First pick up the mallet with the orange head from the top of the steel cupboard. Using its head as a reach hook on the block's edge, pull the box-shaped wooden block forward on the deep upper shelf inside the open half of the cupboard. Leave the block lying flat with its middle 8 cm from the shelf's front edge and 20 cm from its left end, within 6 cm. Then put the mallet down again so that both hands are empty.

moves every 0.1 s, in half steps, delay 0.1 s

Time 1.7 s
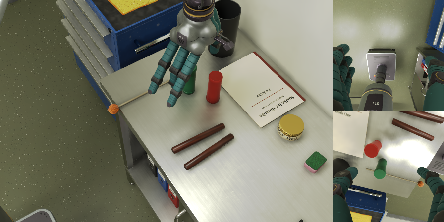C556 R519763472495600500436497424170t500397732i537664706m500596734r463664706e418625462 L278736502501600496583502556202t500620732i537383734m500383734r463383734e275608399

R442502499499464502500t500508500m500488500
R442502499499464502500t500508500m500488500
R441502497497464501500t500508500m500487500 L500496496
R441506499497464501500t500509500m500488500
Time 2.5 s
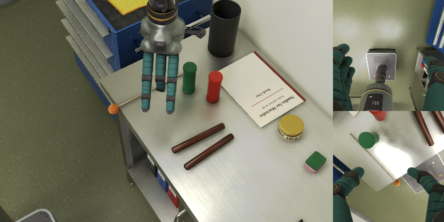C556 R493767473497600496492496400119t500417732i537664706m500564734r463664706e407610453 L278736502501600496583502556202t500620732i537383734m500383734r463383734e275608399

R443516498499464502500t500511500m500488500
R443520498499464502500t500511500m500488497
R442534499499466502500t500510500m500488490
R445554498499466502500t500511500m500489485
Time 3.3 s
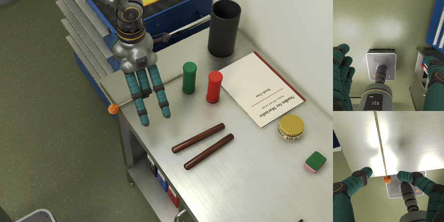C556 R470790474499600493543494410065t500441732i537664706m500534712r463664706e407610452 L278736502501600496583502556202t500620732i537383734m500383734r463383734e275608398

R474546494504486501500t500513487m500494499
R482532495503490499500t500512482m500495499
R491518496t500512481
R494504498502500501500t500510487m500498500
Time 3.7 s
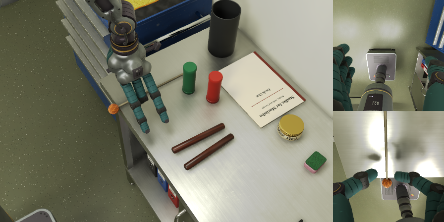C556 R464800474500600493553494415041t500458718i537664706m500526711r463664706e411615456 L278736502501600496583502556202t500620732i537383734m500383734r463383734e275608398

R499496497502500501500t500508493
Rt500506498
Rt500505500
Rt500504501
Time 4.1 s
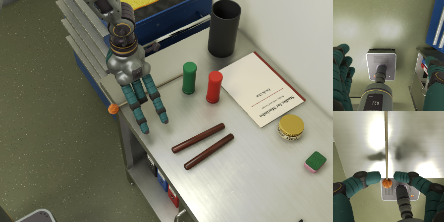C556 R464801474500600494553495415029t500468707i537664706m500525711r463664706e412615455 L278736502501600496583502556202t500620732i537383734m500383734r463383734e275608398

Rm500499499
R502508501m500499500
R509532505500502500500t500501500i500499501m500497499r500499501
R510546506t500504498i500492507m500493497r500492507
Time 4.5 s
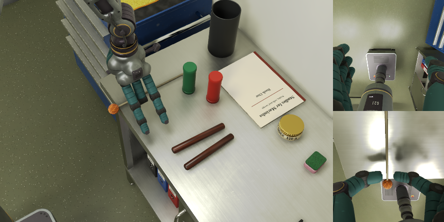C556 R465802474500600494553495415026t500471708i537664706m500525710r463664706e412616456 L278736502501600496583502556202t500620732i537383734m500383734r463383734e275608398

R506538502t500502500i500499500m500501500r500499500
R501524498i500501499r500501499
R499512497m500504502
R499506497i500503498r500503498
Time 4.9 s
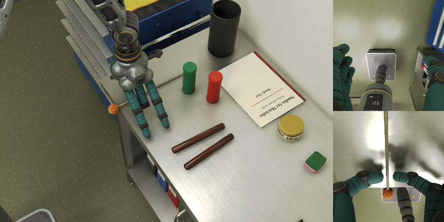C556 R466811475499600493552494415023t500472708i537663708m500524710r463663708e416623461 L278736502501600496583502556202t500620732i537383734m500383734r463383734e275608398

hold
hold
hold
hold
hold
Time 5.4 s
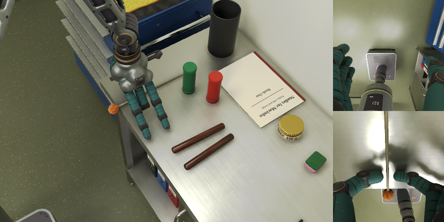C556 R466812476500600494552495415024t500472708i537665706m500525710r463665706e417624461 L278736502501600496583502556202t500620732i537383734m500383734r463383734e275608398

hold
R500494496
R500492494
hold
hold
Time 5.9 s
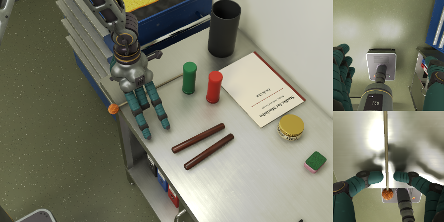C556 R466811475500600494552495415024t500472708i537664706m500525710r463664706e417623461 L278736502501600496583502556202t500620732i537383734m500383734r463383734e275608398

hold
Rt500505500m500496500
Rt500506500m500495500
R499496497m500495500
Rt500504500m500495500
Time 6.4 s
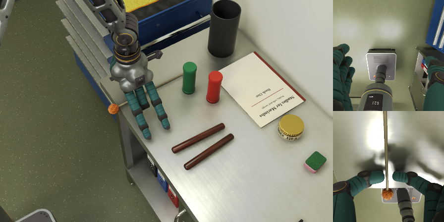C556 R466811475500600494552495415016t500477708i537664706m500521711r463664706e417623461 L278736502501600496583502556202t500620732i537383734m500383734r463383734e275608398

Rt500503500m500495500
Rt500503500m500495500
Rt500504500m500495500
Rt500504500m500495500
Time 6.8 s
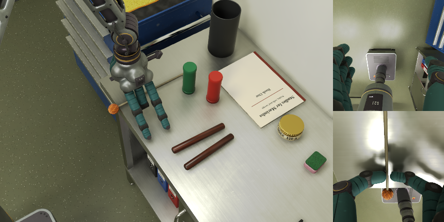C556 R466811475500600494552495415007t500480708i537664706m500515711r463664706e417623461 L278736502501600496583502556202t500620732i537383734m500383734r463383734e275608398

Rt500504500m500495500
Rt500505499m500496500
Rt500505499m500497500
Rt500505499
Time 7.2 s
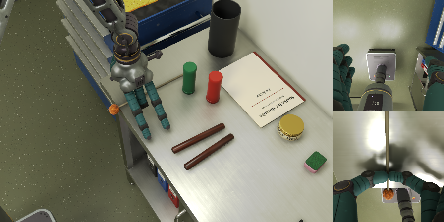C556 R466811475500600494552495415000t500484708i537664706m500511711r463664706e417623461 L278736502501600496583502556202t500620732i537383734m500383734r463383734e275608398

R499496497t500502498i500498501m500495497r500498501
R499490497i500496503r500496503
R499482497t500502498i500496503m500494497r500496503
R499470497t500503498i500493506m500494497r500493506
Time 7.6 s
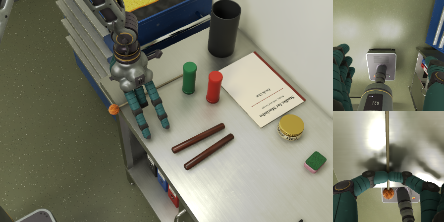C556 R466810475500600494552495415000t500485708i537661709m500510710r463661709e417623460 L278736502501600496583502556202t500620732i537383734m500383734r463383734e275608398

R500464496500498500500i500492506r500492506
R506462490498488499500t500504498i500491507m500494497r500491507
R515466484497476497500i500493505m500493497r500493505
R520474482495468496500i500495504m500492496r500495504
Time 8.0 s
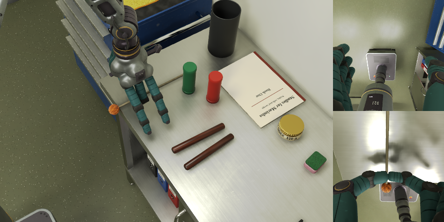C556 R467803474501600494557494418000t500485708i537652716m500509710r463652716e414618457 L278736502501600496583502556202t500620732i537383734m500383734r463383734e275608398

R519484479495466496500t500505498i500496503r500496503
R519488479495468496500t500505497i500496503m500491495r500496503
R519490479495468496500t500506497i500496503r500496503
R517492479495468496500i500496503m500490495r500496503
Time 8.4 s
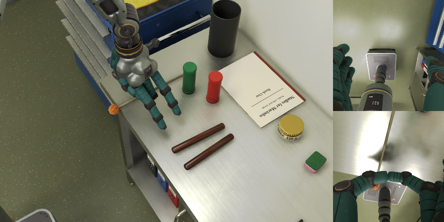C556 R470800471506600492574491434000t500486708i537648719m500509710r463648719e415615454 L278736502501600496583502556202t500620732i537383734m500383734r463383734e275608398

R517494479495468496500t500506496i500496502m500489494r500496502
R517496479496468494500t500507496i500496502r500496502
R517498477496468494500i500496502m500488493r500496502
R517500477496468494500t500508496i500497502r500497502
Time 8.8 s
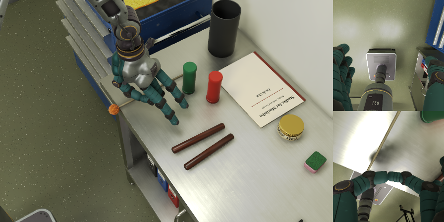C556 R475800466512599491590485458000t500486707i537642723m500508710r463642723e417613452 L278736502501600496583502556202t500620732i537383734m500383734r463383734e275608398

R517502479495468496500i500497502m500487492r500497502
R517506477495468496500t500508495i500496502m500486492r500497502
R517510479495466496500t500509495i500496502r500496502
R519514477496468494500i500496502m500485491r500496502
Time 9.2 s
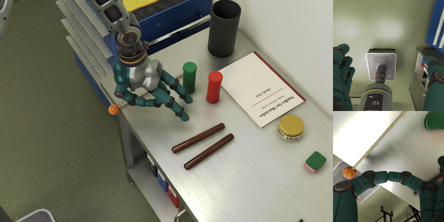C556 R478801462517598491596482480000t500486707i537639725m500508710r463639725e421613449 L278736502501600496583502556202t500620732i537383734m500383734r463383734e275608398

R516516480498472495500i500497502m500484491r500496502
R510524485497480497500t500510494i500497502m500484490r500497502
R505526491499490497500i500496502m500483490r500496502
R500520496t500511494i500496502r500496502
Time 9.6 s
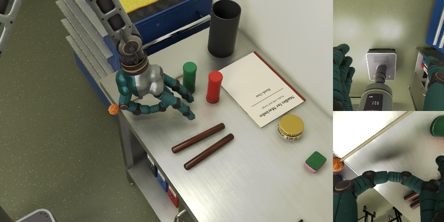C556 R482806458522597493598478502000t500486707i537635727m500508710r463635727e427616449 L278736502501600496583502556202t500620732i537383734m500383734r463383734e275608399

R500508496t500511493i500496502m500482489r500496502
Ri500496502r500496502
Rt500512493i500496502m500481488r500496502
Ri500496502m500480488r500496502
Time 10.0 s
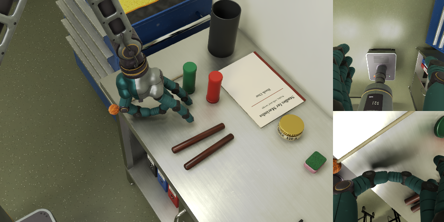C556 R482809458523597493597478503000t500486707i537630730m500508710r463630730e429618450 L278736502501600496583502556202t500620732i537383734m500383734r463383734e275608398

Ri500497502r500496502
R498494499499502502500t500511493i500499501m500481488r500499501
R495486502501508503500t500504496i500512494m500492493r500512494
R489478506504516501500t500493499i500529482m500507498r500526485
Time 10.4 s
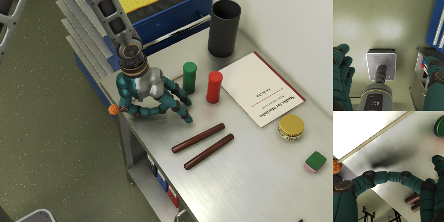C556 R482809458521597492598479502000t500486707i537627731m500508710r463627731e429618450 L278736502501600496583502556202t500620732i537383734m500383734r463383734e275608398

R485474511503526503500t500487501i500530481m500516501r500527483
R481476516502532505500t500487502i500524482m500516502r500523484
R480482518502534505500i500513489r500516487
R482488519505534504500
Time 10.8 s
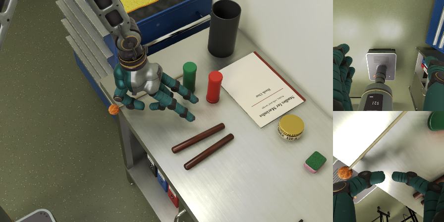C556 R478804462517598491596481481019t500475708i537659711m500522710r463658712e424615451 L278736502501600496583502556202t500620732i537383734m500383734r463383734e275608398

R482490519505534504500m500501500
R481490516504532506500
R479492516504532506500
R478496517505532504500
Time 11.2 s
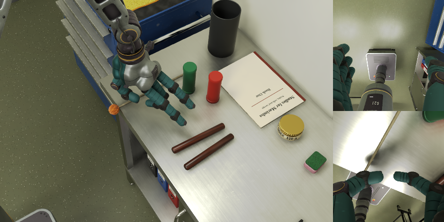C556 R474803466511599490588486455024t500472708i537664707m500525711r463664706e419615453 L278736502501600496583502556202t500620732i537383734m500383734r463383734e275608398

R481496516505534504500
R480498518505534504500
R481500516504532506500
R481502516504532506500
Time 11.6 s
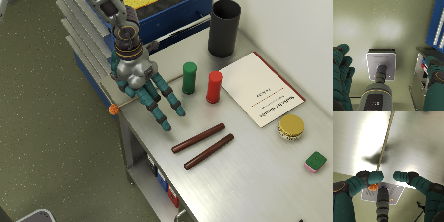C556 R470803470505599491573490433024t500472708i537664707m500525711r463664706e415616455 L278736502501600496583502556202t500620732i537383734m500383734r463383734e275608398

R482502514505532504500
R484508515505530504500
R486522510505522504500
R489532506504514501500
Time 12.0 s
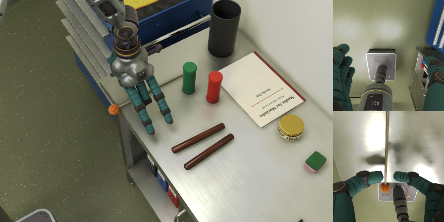C556 R467805474500600493555494417024t500472708i537664707m500525711r463664706e414619458 L278736502501600496583502556202t500620732i537383734m500383734r463383734e275608398

R496528500502506501500
R499518497
R500510496
R500506496
